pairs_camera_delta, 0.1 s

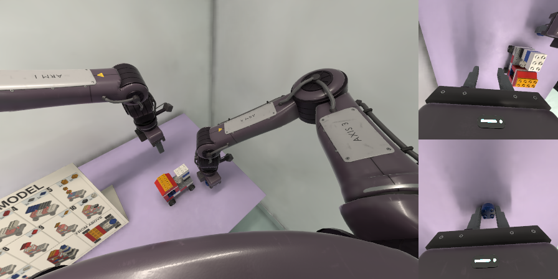R -2 185 676, 0 60 80, 51 69 -52, 30. L -203 25 603, 0 60 80, 63 62 -47, 43. Base. Camera 668, 0 -60 -80

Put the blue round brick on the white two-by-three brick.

R: position x=+0 y=-4 z=-5 rotation rx=+0.1 ry=+0.0 rz=+0.0 grip=-13 | L: position x=-1 y=-4 z=-4 | base forward=+0 left=+0 turn_left=+0.0
